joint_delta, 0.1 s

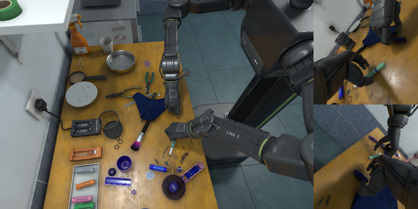R joints 81 16 -106 95 88 -36 -15, 428 99 17, 1 0 -100, -1 100 0, 19, tips 14 17 91, 14 61 91, 5 36 62, -8 34 55, -18 33 50. L joints -60 122 25 126 27 -29 79, 441 232 31, 0 0 -100, -91 42 0, 30, tips 13 -18 104, 20 -61 105, 5 -61 105, -8 -34 56, -18 -33 50. Torso joints 630. Camera 560 514 721, -7 -53 -84, -99 11 1

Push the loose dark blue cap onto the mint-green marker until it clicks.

R493498496494496505498501t500500499i500499500m500500500r500500500l499500500 L483502504494478500516499t500499500m500500500r500500500l500500500
